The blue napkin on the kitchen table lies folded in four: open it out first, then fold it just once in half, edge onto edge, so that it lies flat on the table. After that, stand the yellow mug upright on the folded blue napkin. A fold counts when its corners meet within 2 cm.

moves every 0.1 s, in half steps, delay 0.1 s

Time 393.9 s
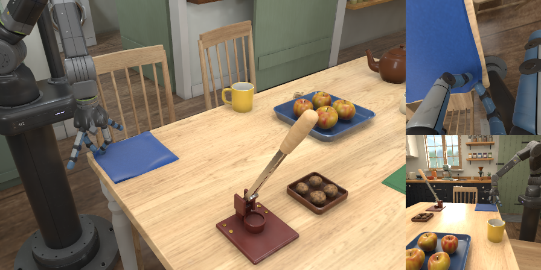C530 R414646480500600500410500543011t500487647i614500630m500514647r386500629e381527544

R508500496t500506500m500495500
R508502496t500506500m500495500
R508502496t500506500m500494500
R508502496t500507499m500494499
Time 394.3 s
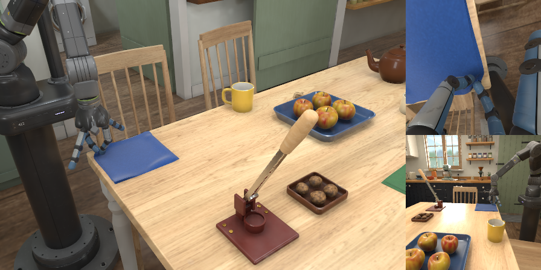C530 R415646479500600500410500543001t500493647i614500630m500510647r386500629e382528544

Rt500504498m500495498
R506504498t500509495i499500500m501489494r501500501
R504502498t500512493i496500503m501483491r504500504
R504494498t500513493i493500505m500482491r508500507
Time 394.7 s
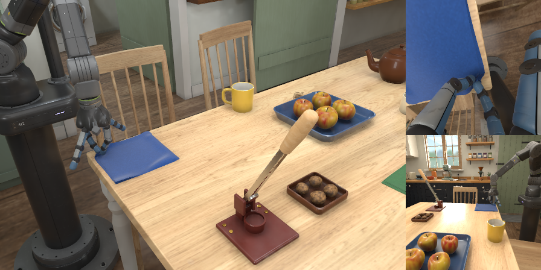C530 R416646479500600500410500543000t500494648i613500631m500510648r386500629e383528544

R506482498i494500505
R510464496i496500503r507500505
R512452494i498500501r507500505
R510458496i498500501
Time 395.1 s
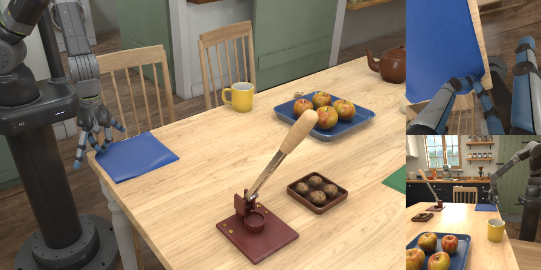C530 R417644478500600500410500543000t500494649i603500639m500509648r393500636e382528544

Ri498500501r507500504
R502488498i495500503
Ri495500503m500483490r505500503
Ri495500503r505500503
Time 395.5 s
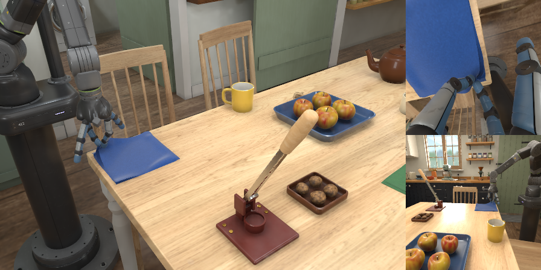C530 R418639478500600500410500543000t500494649i600500640m500509648r401500641e380526545

Rr505500503
R502498500t500513493i498500501m500484491r503500502
R506492500t500511494m500487493
R512482502t500509495i500500499m500489494r499500499
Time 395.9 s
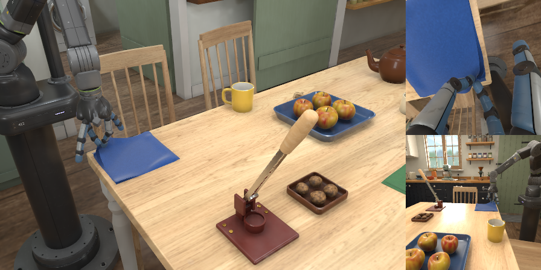C530 R418639478500600500410500543000t500494649i596500643m500509648r406500644e380526545

R518474502t500508496i502500498m500490495r496500497
R520470504i504500497m500491496r494500496
R520470504t500507497i507500496m500492497r493500495
R520470502i508500496r493500495
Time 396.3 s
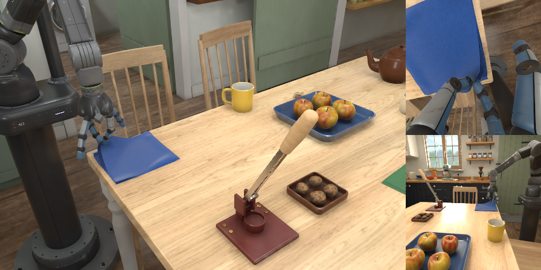C530 R420636478500600500410500543000t500494649i596500642m500510648r403500642e380526545

R514478502t500506497i507500496m500493497r493500496
Ri506500496r493500496
R504494500i504500497r495500497
Ri504500497r497500498
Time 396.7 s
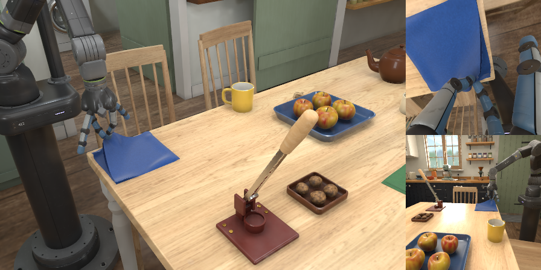C530 R423632479500600500410500543000t500494649i605500637m500510649r394500636e379526546

Rr497500498
Ri502500498
R504496504500498500500r498500498
R522470522500482500500t500507497m500492496
R544442544500464500500i499500500e486490528
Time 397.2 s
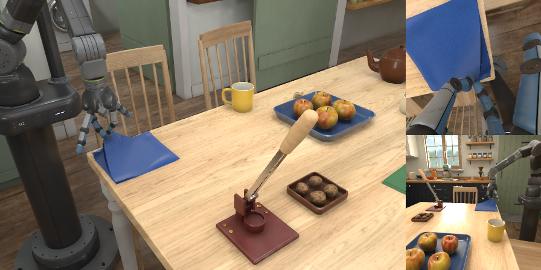C530 R423632478500600500410500543000t500494649i609500634m500510649r390500633e379526546

R566420563500448500500i499500501e482488538
R579414573500440500500e490496548
R587418581500438500500i499500501e496500544
R591428587500436500500r496500497
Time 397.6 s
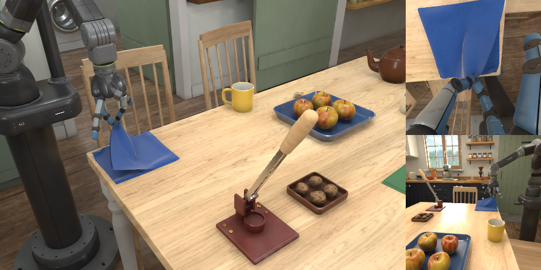C530 R431623486500600500403500523000t500494649i608500634m499510649r393500636e377524551

R599444591500436500500m501491496
R603464595500434500500
R607490595500434500500
R607514595500434500500
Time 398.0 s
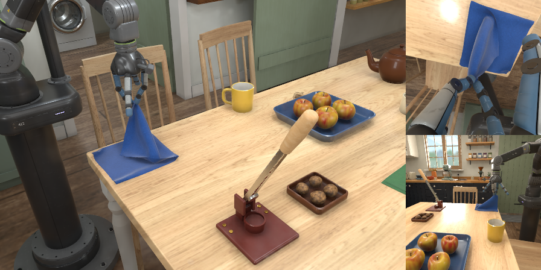C530 R445613498500600500400500490000t500494649i607500635m499510649r390500634e378525556

R605540589500434500500
R601558585502436500500e562562520
R597576579502436500500e566574523
R593586575502436500500
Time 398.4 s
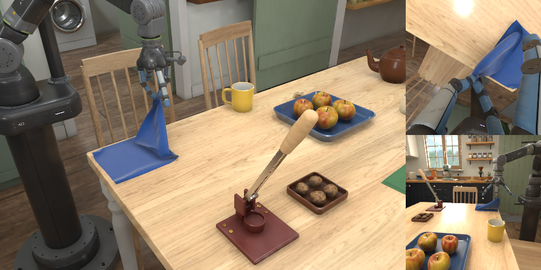C530 R460617512500600500409500458000t500494649i607500635m499510649r390500633e384531558

R589596569500438500500
R582598563500444498500
R570592555500454498500
R558582548500464498500
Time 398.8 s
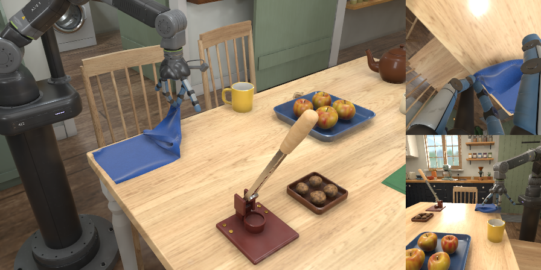C530 R474630523499600500427499431000t500494649i607500635m499510649r390500633e394543560

R548574540500474498500
R542568536500480498500
R530550524t500501498i502500499m501496497r499500499
Rt500490499i505500496m501506498r497500497
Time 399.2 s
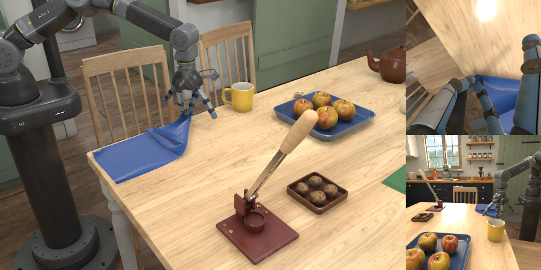C530 R482642529500600500440500420000t500494649i607500635m499510649r390500633e400552560

Rt500483499i507500495m501512498r496500496
Rt500483499m501514499r496500496
Rt500490499i504500497m500510500
Rm500505500
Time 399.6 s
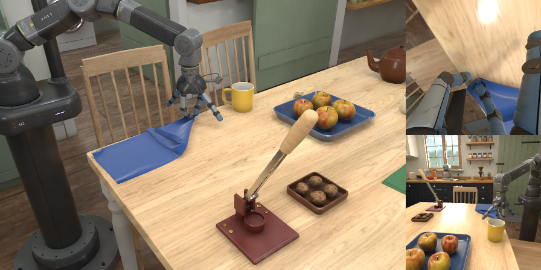C530 R484645531500600500442500419022t500480648i613500630m500518647r390500633e401555560

hold
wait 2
R508494510
R516486518
R520462522500504500500
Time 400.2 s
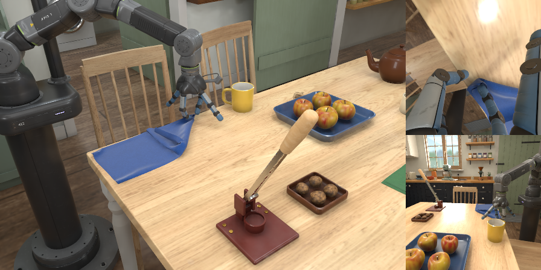C530 R484645531500600500442500419030t500477647i614500629m500523647r390500633e401555560

R514438516500508500500
R488426488500514500500r496500496
R460426458500520500500r494500494
R427442425502524502500
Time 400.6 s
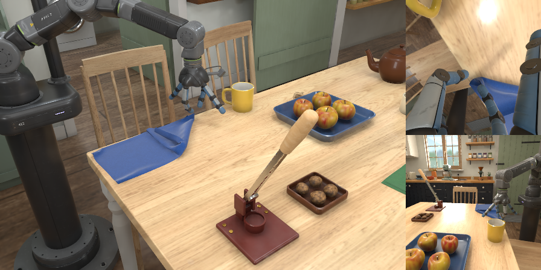C530 R487638533501600500440500420030t500477647i614500629m500523647r390500633e401555560

R407460405502524500500
R391476393500524502500r496500496
R383490391500522500500
R383502395500520502500
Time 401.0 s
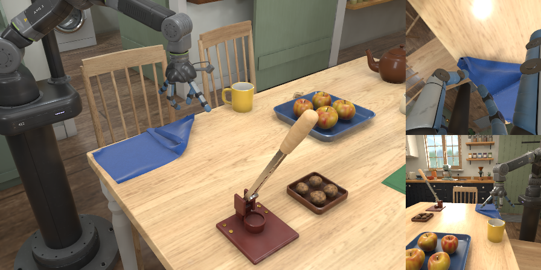C530 R475631521501600500431501428030t500477647i614500629m500523647r389500632e395544559

R389510403500518500500
R417516429
R448518456r496500496
R476516482
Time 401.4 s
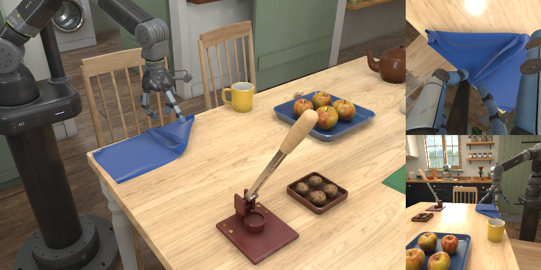C530 R459631507501600500424501435030t500477647i614500629m500523647r390500633e389535556

hold
hold
Rr496500496
hold
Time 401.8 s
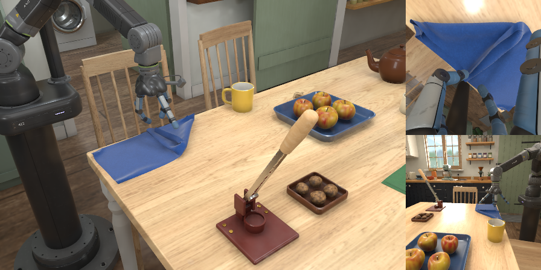C530 R456633504501600500423501436030t500477647i614500629m500523647r390500633e388534555

hold
R506522502500508502500
R510544504500514500500r494500494
R514564506500520500500
R514570506500522500500r496500496
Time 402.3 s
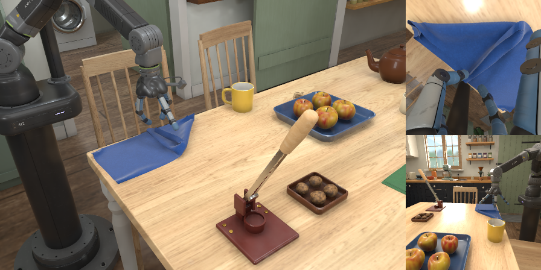C530 R456635505500600500422500438030t500477647i614500629m500523647r390500633e389536555

R510554506r496500496
hold
Rr496500496
R502504500
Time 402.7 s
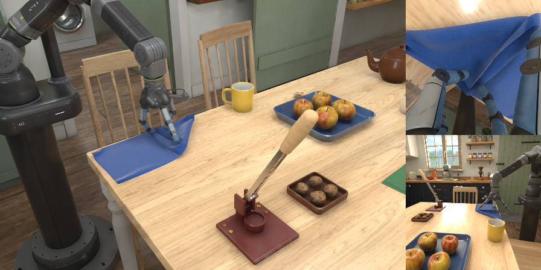C530 R458644505500600500416500445030t500477647i614500629m500523647r390500633e393541555

hold
hold
Rt500503500m500497500
Rt500505500m500495500
R498500500t500505500m500495500
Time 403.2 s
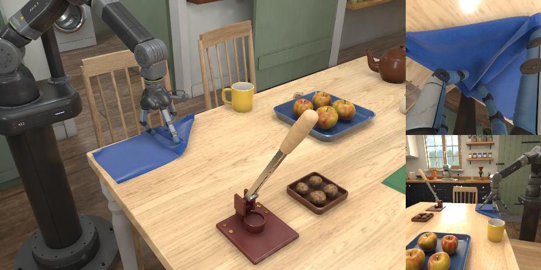C530 R458645505500600500416500446029t500477647i614500629m500523647r390500633e393541555

Rt500505500m500495500
Rt500505500m500494500
Rt500505500
Rt500505500m500494500
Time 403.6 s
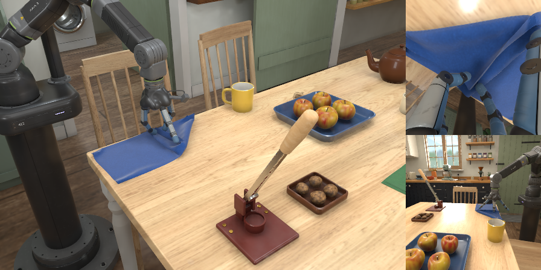C530 R458645505500600500416500446017t500484647i614500629m500517647r390500633e393541555

Rt500505500m500494500
Rt500505500m500494500
Rt500505500m500494500
Rt500505500m500494500
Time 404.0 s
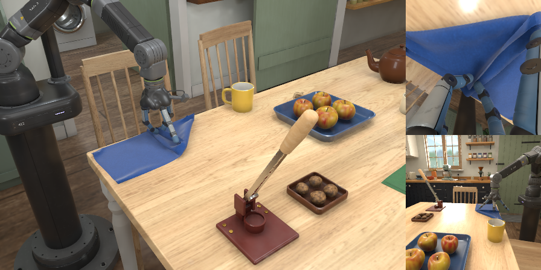C530 R458645505500600500416500446005t500490647i614500629m500511647r390500633e393541555

Rt500506500m500493499
Rt500506499m500491501
Rt500508498
Rt500507496i499500500m500490494r496500497
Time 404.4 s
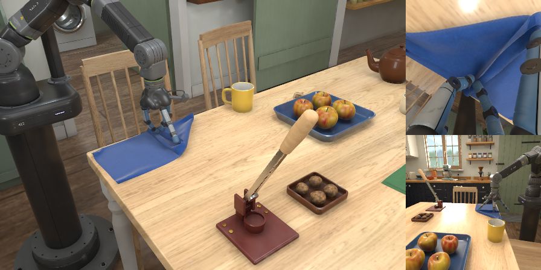C530 R458645505500600500416500446000t500493649i614500629m500508650r390500633e393541555

Rt500508496i497500503m500487493r499500499
Ri496500503m500486494r501500500
Rt500507497i497500502r503500502
R500500498i498500502r505500504
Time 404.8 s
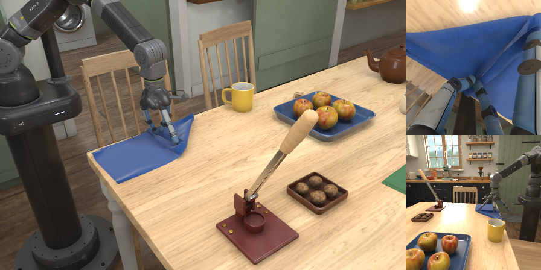C530 R458645505500600500416500446000t500494648i611500633m500509652r389500632e393541555

Ri495500504r505500504
R498500498i494500504r506500504
Ri497500502r504500502
R498500498i499500501r502500501
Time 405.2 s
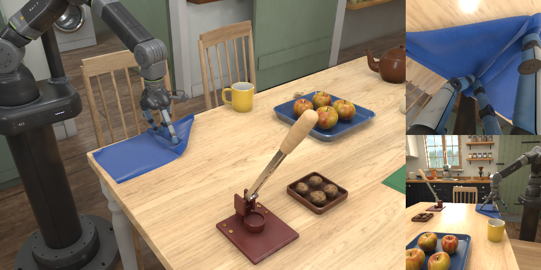C530 R458645505500600500416500446000t500493649i606500636m500507652r395500637e393541555

R498500498i499500501
hold
R498500498i501500499
Ri501500499
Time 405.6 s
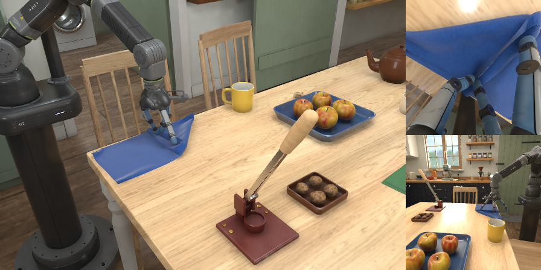C530 R457645505500600500416500446000t500493649i604500638m500507652r397500637e393541555

Ri500500499
R500498500i499500501
R502490500i498500501
R506480500
R512464500i499500500
